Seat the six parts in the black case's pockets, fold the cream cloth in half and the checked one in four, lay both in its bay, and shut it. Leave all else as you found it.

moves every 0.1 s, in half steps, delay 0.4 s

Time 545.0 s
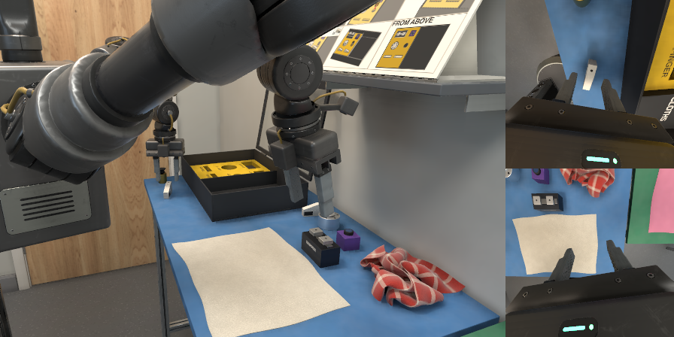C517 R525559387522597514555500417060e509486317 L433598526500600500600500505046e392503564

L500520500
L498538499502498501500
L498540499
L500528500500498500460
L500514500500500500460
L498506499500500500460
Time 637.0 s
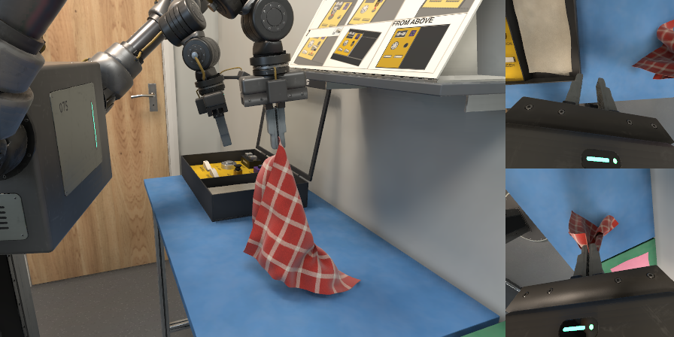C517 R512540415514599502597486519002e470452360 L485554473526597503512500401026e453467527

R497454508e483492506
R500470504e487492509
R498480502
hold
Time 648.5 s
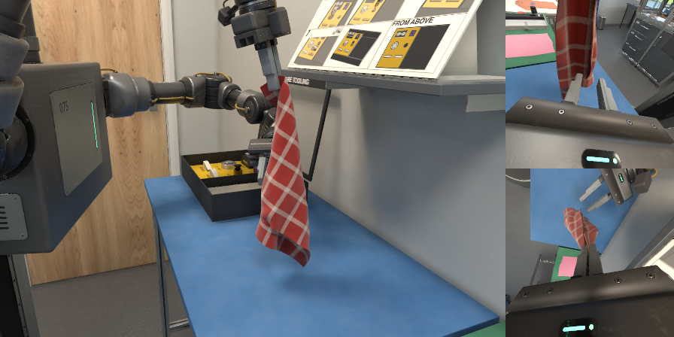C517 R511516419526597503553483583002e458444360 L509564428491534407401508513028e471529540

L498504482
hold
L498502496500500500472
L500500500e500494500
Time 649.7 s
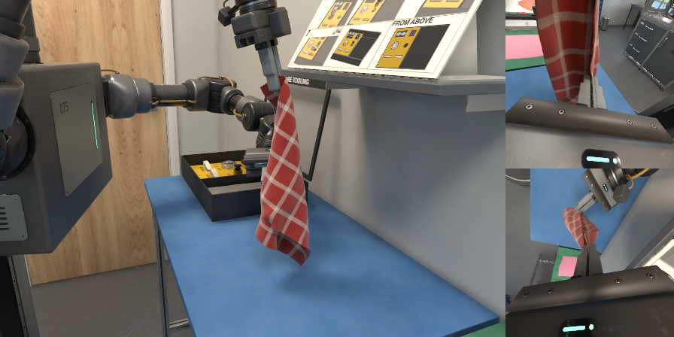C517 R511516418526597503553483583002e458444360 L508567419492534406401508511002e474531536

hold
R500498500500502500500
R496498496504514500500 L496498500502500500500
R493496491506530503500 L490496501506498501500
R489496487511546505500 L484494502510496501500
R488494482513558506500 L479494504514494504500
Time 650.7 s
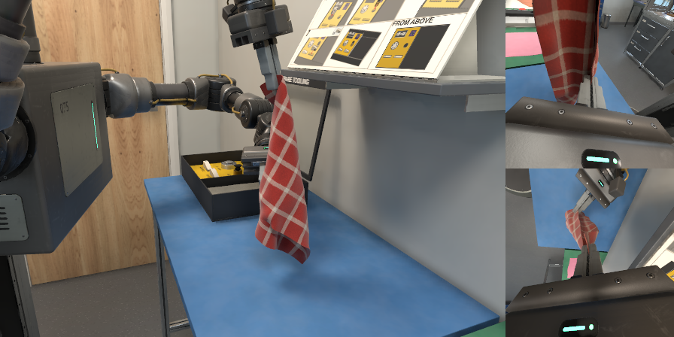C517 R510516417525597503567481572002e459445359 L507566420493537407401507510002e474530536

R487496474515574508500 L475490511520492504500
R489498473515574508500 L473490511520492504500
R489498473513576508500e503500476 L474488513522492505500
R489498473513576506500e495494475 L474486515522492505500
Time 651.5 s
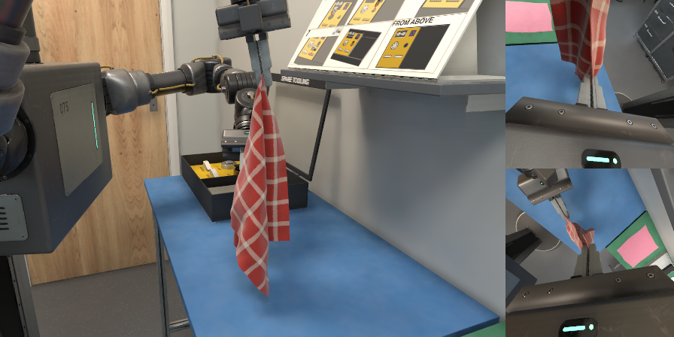C517 R505514408518598502596483478002e463447349 L497563423500558419400501501002e472515538

R490508467509576505500e502504468 L472476519526490505500
R490510467509576505500e498502470 L470474519524490505500
R492512467507576505500e500502470 L472472519524490505500
R492514467507576507500e506508468 L472472519526490505500
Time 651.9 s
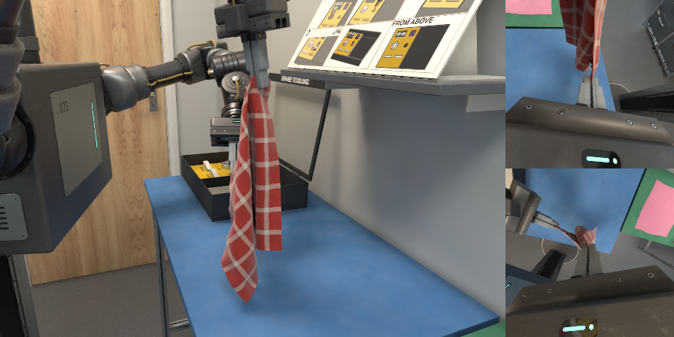C517 R504515402515599501573490432002e463446344 L492560427502569428400498496002e470505536

R490516469507576505500 L472470519528490505500
R490520469507576505500e506510468 L474468517528490505500
R489520471505576505500e499504474 L474464515525490507500
R487520470505578507500e503508472 L472462515525490507500
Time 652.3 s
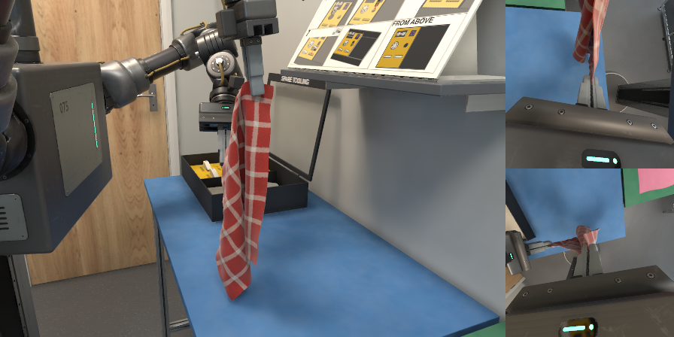C517 R502517395512599501529497404002e463447338 L486555431504580441401497488002e468492533

R487522472505578507500e512514469 L470460517530490505500
R487526472505576507500e516520468 L470458515532488506500
R483530470503576506500e516520468 L471454511535486508500
R481530470501572506500 L469452508537486508500
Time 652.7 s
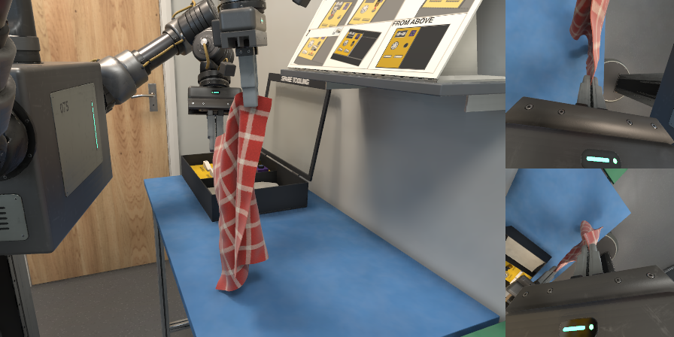C517 R500521389509600501478502403002e464449332 L481548434505590456402496480002e464478526

R481526476501564506500 L471454507535486508500
R484522480501554506500 L473460507530488505500e465444434
R489516487502538504500 L481472506522492505500
R493510493500524504500 L489482505516494504500
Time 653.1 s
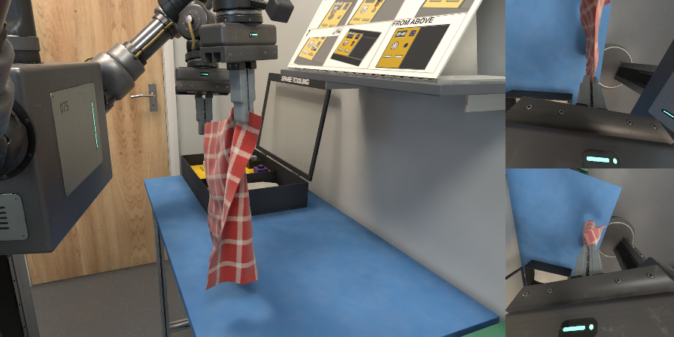C517 R497526384504600500432503427002e467452325 L475540437504597476404497472002e459465516

R496506498500512502500 L496492504
hold
L498500502
hold
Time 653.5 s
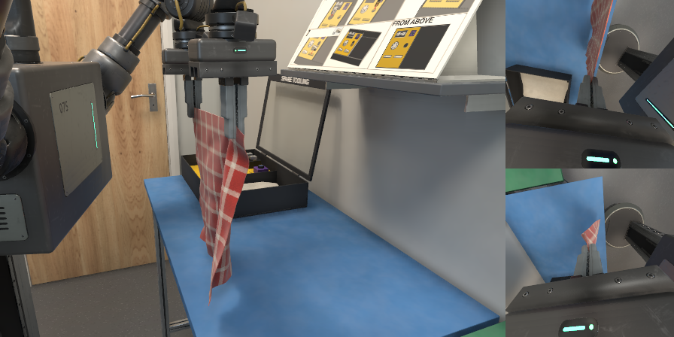C517 R494530379501600500410501457002e469456320 L470532438501600497407500464002e453453504

hold
R500498498
hold
hold
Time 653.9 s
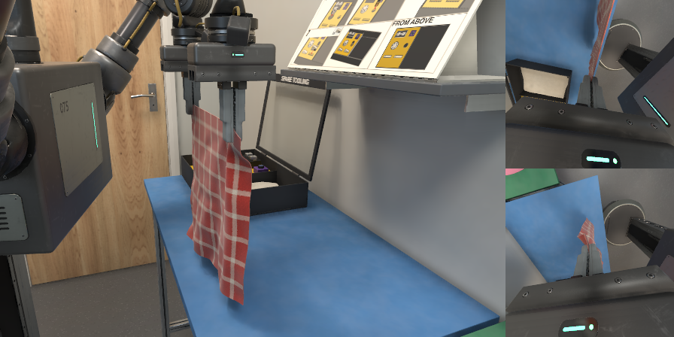C517 R493531379500600500407500462002e470456320 L470531439500600500407500462002e452452501

hold
hold
hold
hold
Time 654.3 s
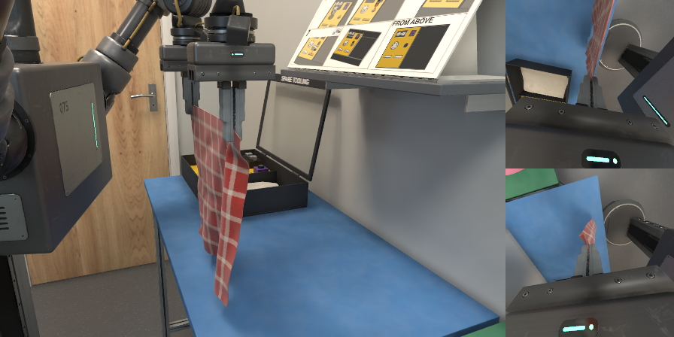C517 R493531379500600500407500462002e470456320 L469531439500600500407500462002e452452501

hold
hold
hold
hold
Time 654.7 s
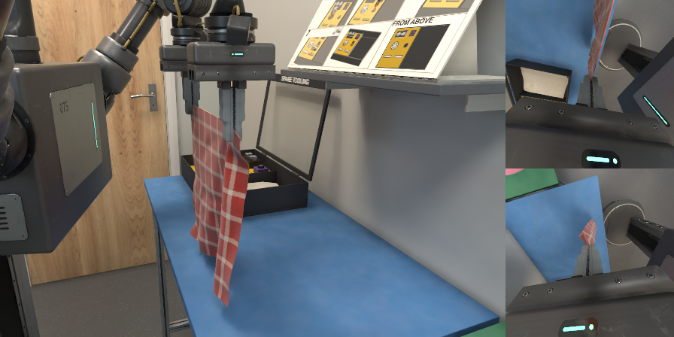C517 R493531379500600500407500462002e470456320 L469531439500600500407500462002e452452501

hold
hold
hold
hold
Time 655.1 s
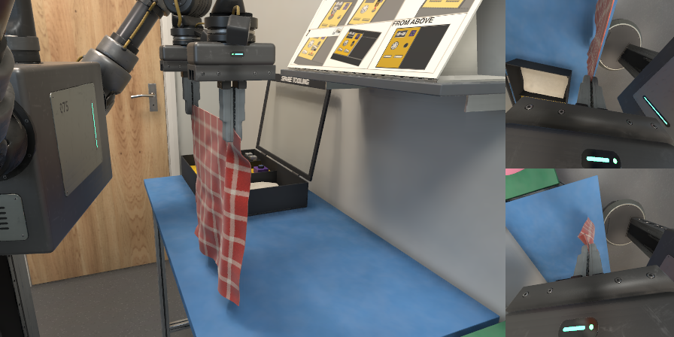C517 R493531379500600500407500462002e470456320 L469531439500600500407500462002e452452501

hold
hold
hold
hold
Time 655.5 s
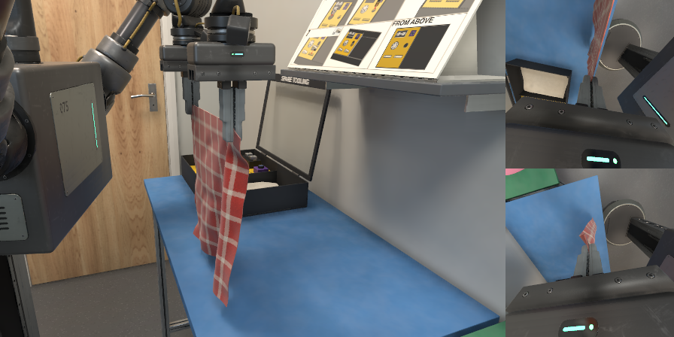C517 R493531379500600500407500462002e470456320 L469531439500600500407500462002e452452501

hold
hold
hold
hold
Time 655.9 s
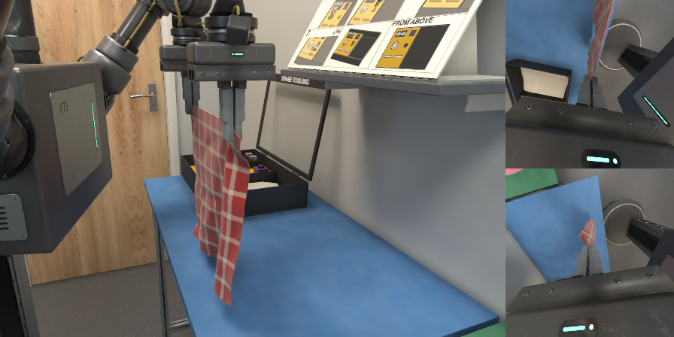C517 R493531379500600500407500462002e470456320 L469531439500600500407500462002e452452501

R506514501 L505516505
R514530504 L513532508
R523548509 L523550511
R533556512 L533556514
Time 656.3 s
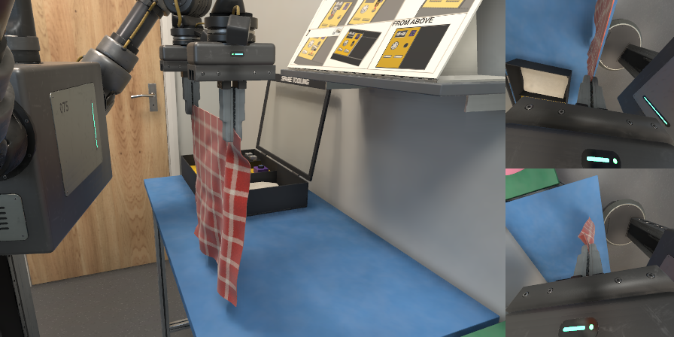C517 R493531379500600500407500462002e470456320 L469531439500600500407500462002e452452501

R543554515 L542554517
R552544520e534520532 L550546522
R558536523 L556538525
R562532523 L559534527
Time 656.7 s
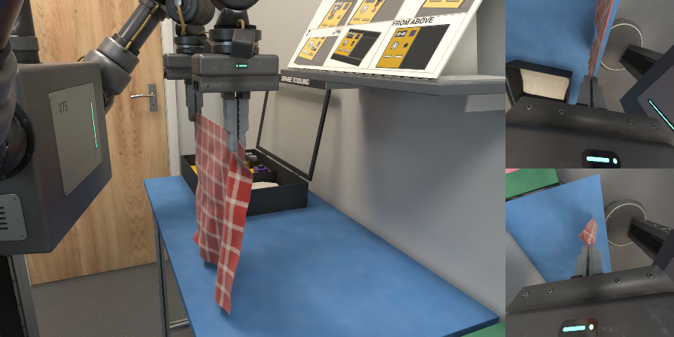C517 R495536380500600500407500462002e473459321 L471536440500600500407500462002e455455501

R562532523 L561532527e519522506
R562532523 L561534527e518522504
R562534523 L559536525
R560538523 L557540525
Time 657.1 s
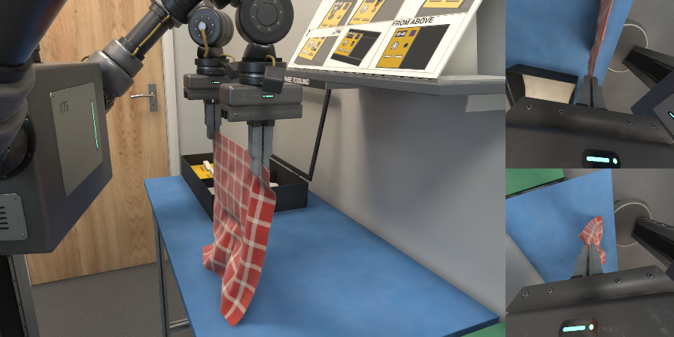C517 R505545384499600500407499462002e481463327 L481545443499600500407499462002e462461502

R558542523500500496500 L557544527502500496500
R558544521503500492500 L558546525505500493500
R556544521510500483500 L556546525510500483500
R554542518515500476500e518528482 L552544522515500476500
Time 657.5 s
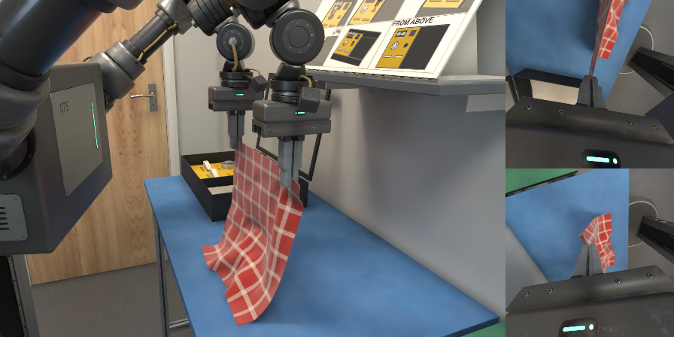C517 R517552389499600500407499462002e487468335 L493552448499600500407499462002e466465503

R548538518520500468500 L546540519518500468500
R545532515520500466500 L542534519520500466500
R548534518520500466500 L546536521520500466500
R556536523518500470500 L554540524518502470500
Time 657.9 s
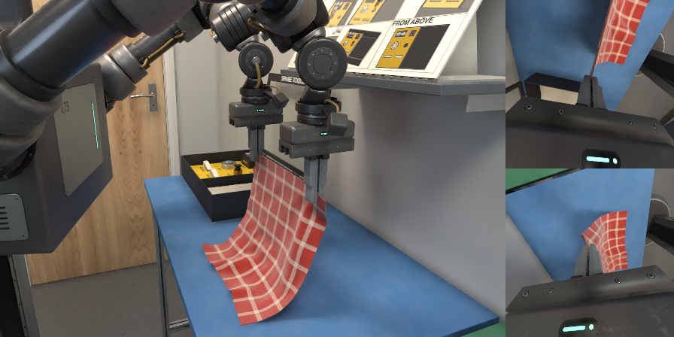C517 R526559393502600501407503463002e493475340 L503559452502600502407503462002e471471502

R560540523512498479500 L559542527512500479500
R562540523508498487500 L559542527508500487500
R560538523 L557540525e521532494
R554534520 L552538524
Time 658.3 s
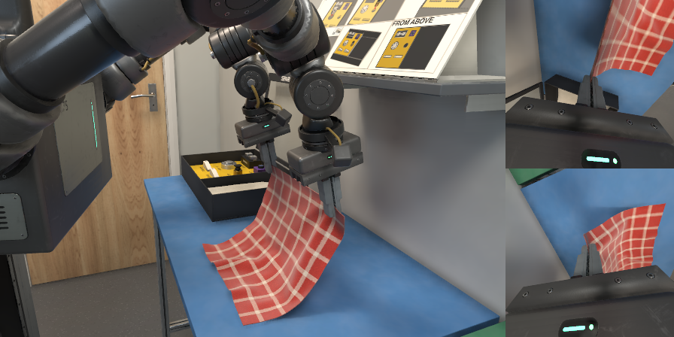C517 R537568397524596515411528465002e495481333 L513567456525596515411529464002e475473496

R545526515 L542530519
R533520510 L530522516
R519510506 L517512508
L505506505
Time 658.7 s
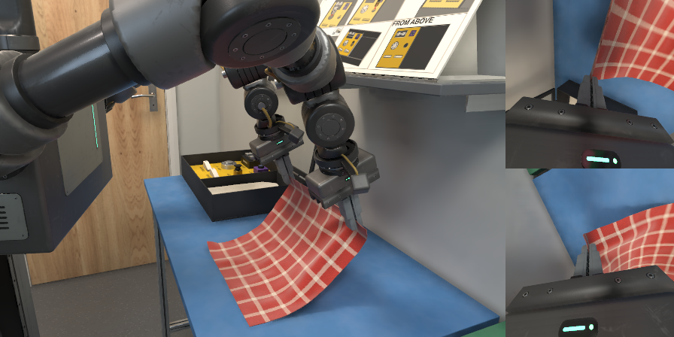C517 R548576402533592521414539467002e500490335 L524575461534592521414539467002e479479493

R502498498500500498500
hold
hold
hold
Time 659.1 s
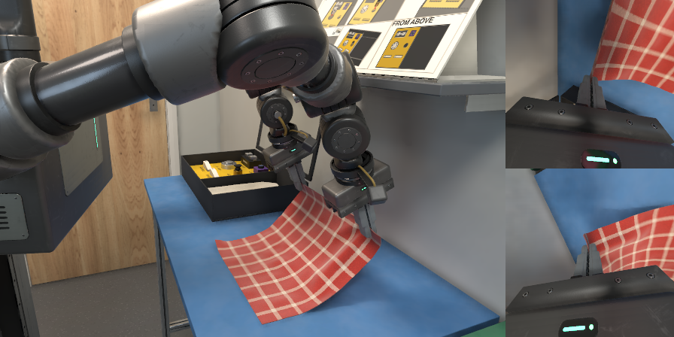C517 R555580404534592521414539467002e502494339 L531580464534592521414540467002e482483493

R485500494496500504500e495486507 L482500498497500506500
R465500490491500509500 L462500494493500511500
R443498485484500516500 L441500487486500516500
R432500482482500518500 L429504486484500520500
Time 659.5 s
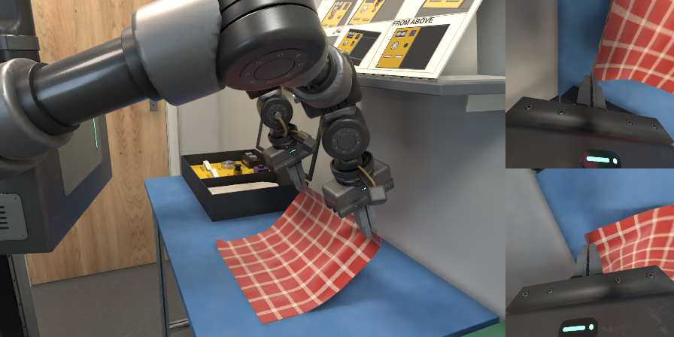C517 R555580404534592522414540467002e502494339 L531580464535591521415540467002e482483493

R428506481484500516500 L425510483486502516500
R430514478489500511500 L428516481489502511500
R436522476496500500500 L434524480496500500500
R438530477501500490500e498500470 L438532479501500490500
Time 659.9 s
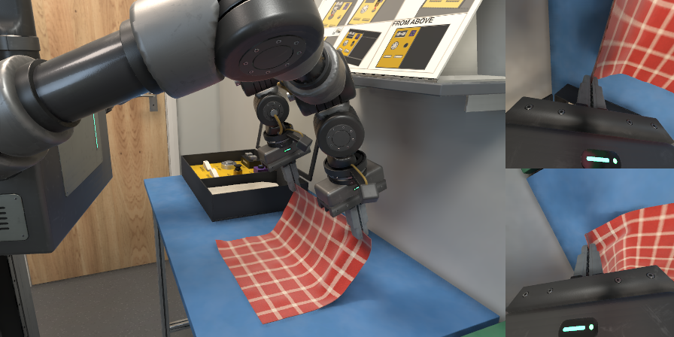C517 R549580403529594517412533466002e501491341 L525580462529594517412533465002e481483496

R444536477506498485500 L442536479506500485500
R448538476506498481500 L444538479508500481500e518506432
R450538476509500479500 L448540480509500479500e520510412
R450540478509500479500 L450540480508500481500e520518400
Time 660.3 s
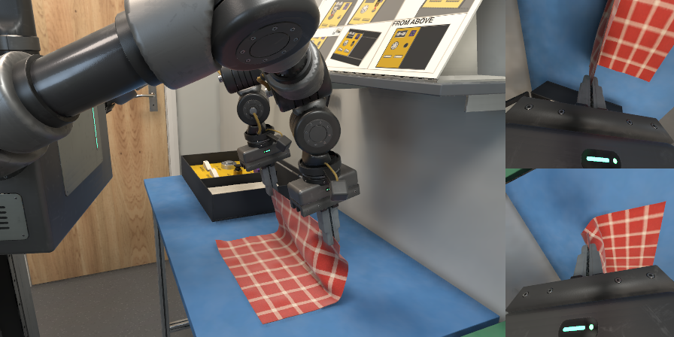C517 R535583399522597510410524464002e501490340 L511583459523597510410525464002e480483501

R454538481506500483500 L454540482506500487500e519526410
R462538483504498486500 L459538485503500492500
R467538486503498490500 L465538490500500498500
R471538487503500492500 L469540490500500504500
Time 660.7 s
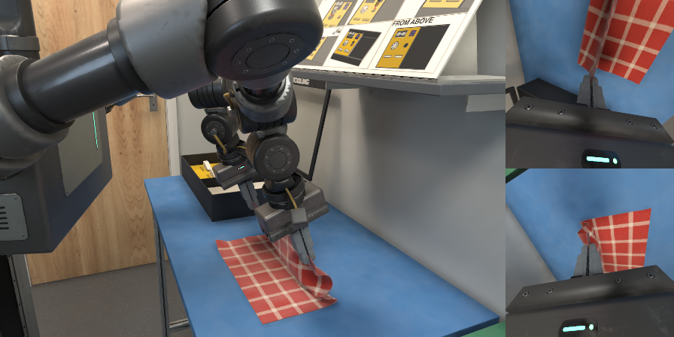C517 R525590395534593514414537465002e501492334 L501590455535593514414537465002e483485489

R473536487501500494500 L473540491499500508500
R475536489501500494500 L475538491497500510500
R479530491 L479532493497500508500
R487522494 L484522496497500506500
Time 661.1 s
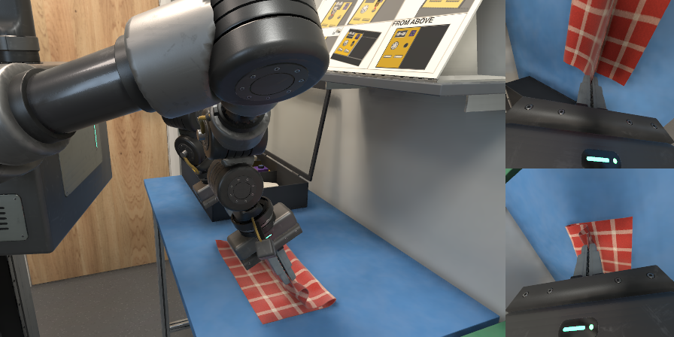C517 R517597392543589518418546467002e503498333 L492598451541590516417544466002e486490474

R493510495 L490512497
hold
R500500498
hold
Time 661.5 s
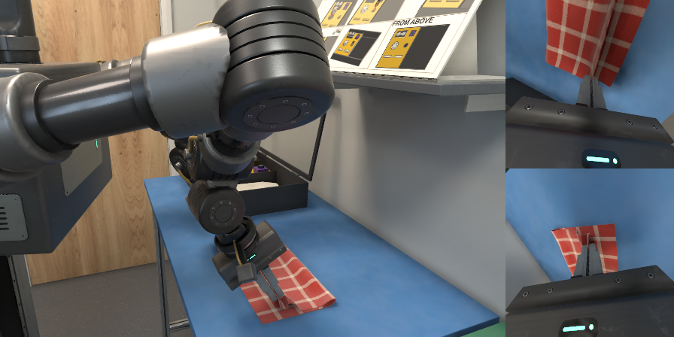C517 R512604390546587519419550468002e505504336 L487605449536592515415539465002e489497471

hold
R498504498 L494504499
R496506496500500498522 L488506497500500500522
R496506496 L490506497
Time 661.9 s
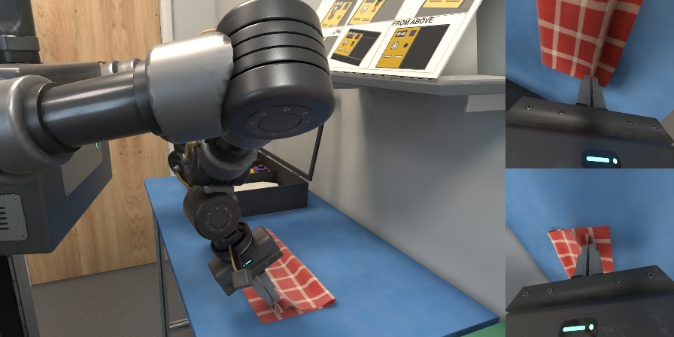C517 R510606389546587519419550468002e505505336 L486606449535593514414537465002e489499471

hold
hold
R498500500 L496500498
R492490497 L495488495
R489476495 L491474495
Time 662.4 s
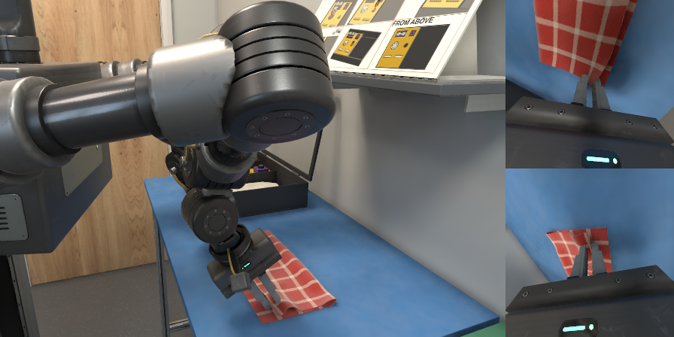C517 R510607389547586519420550468016e506507336 L485607448535593514414538465018e489500469

R483458494e487446509 L489456495
R483446494e483436508 L487444494
R485440494 L488438497
R490440497 L492438497e471434509
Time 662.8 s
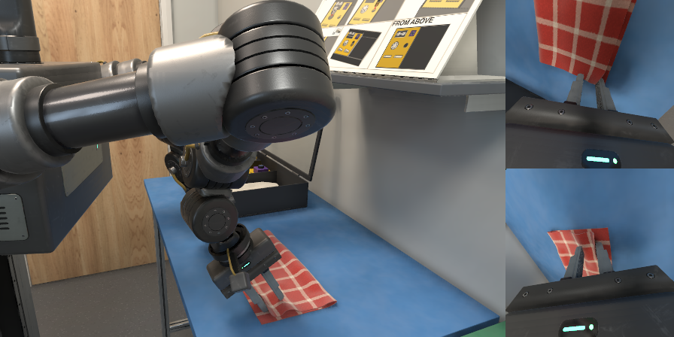C517 R510606389547586519420550468024e506506336 L484607448535593514414537465024e489499469

R494440497 L496440498e466434514
R494444497 L496444498
R494462499 L496462500
hold
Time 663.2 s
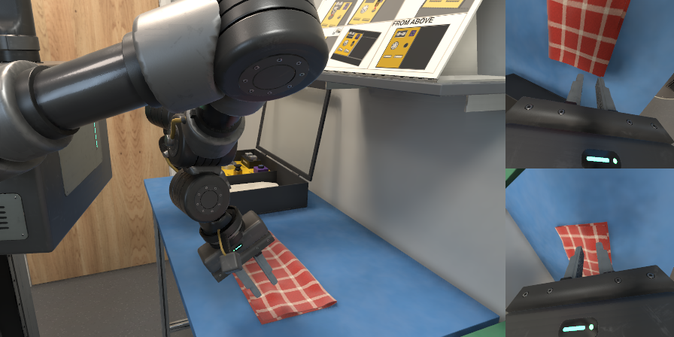C517 R507596387547586519420550468024e502495337 L482596447535593514414538465024e485489469

R502498500
hold
hold
hold
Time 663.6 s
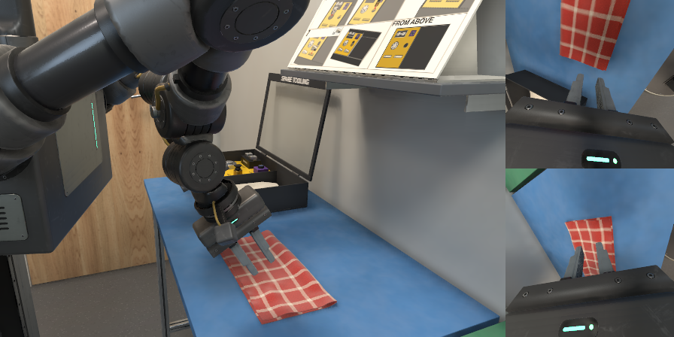C517 R505586387547586519420551468024e497484335 L481586447535593514414538465024e479477472

hold
R498500502
hold
hold
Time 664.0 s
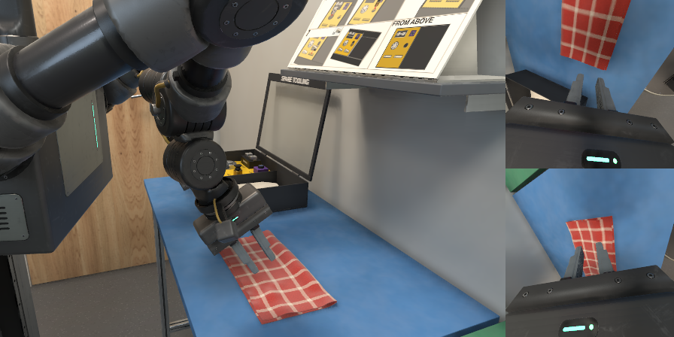C517 R506586387547586519420550468024e497484335 L481586447535593514414537465024e479477472

hold
R492508515496490502524 L521506490500494502524
R486516531489476505500 L545514481500482504500
R483522540481456508500 L559522475495458509500
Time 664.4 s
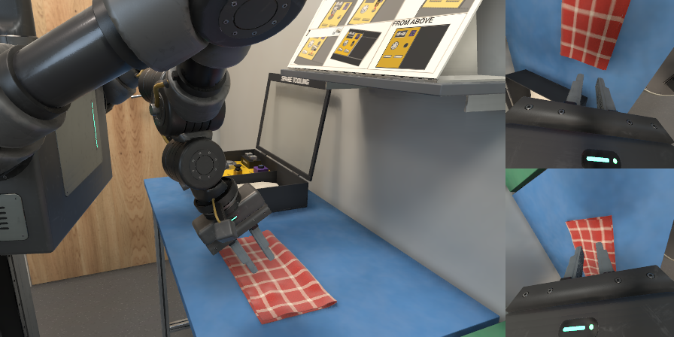C517 R505586387547586519420550468024e497484336 L481586447535593514414537465024e479477472

R483522540475440507500 L564526471490434513500
R482522536469428504500e510518519 L560524469486418514500
R480520532466424500500 L556522468484414512500
R482520534464422496500 L554522470481410510500
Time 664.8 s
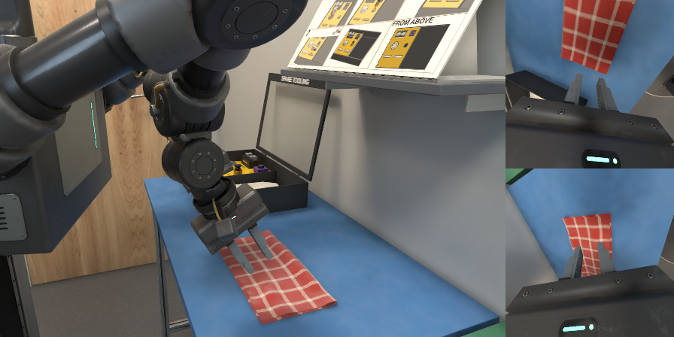C517 R504587390544588519422548461035e498485338 L485587445533593516415536461035e481479472

R484518534465422492500 L556522470479410508500
R486518535467422486500 L558522469479412506500
R486520535470424482500e499506580 L561522465477412503500
R486520537473426477500 L565522461478416499500
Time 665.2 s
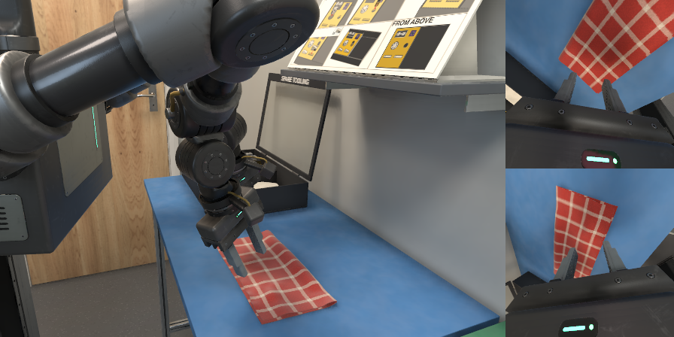C517 R500592397532593518448534422048e500489342 L497592439514597520444525421048e485488474

R487518539477432475500 L569522464482424496500
R485520543486450480500 L564522469489450495500
R485522541491468487500 L556522470494474497500
R489530525 L535526480
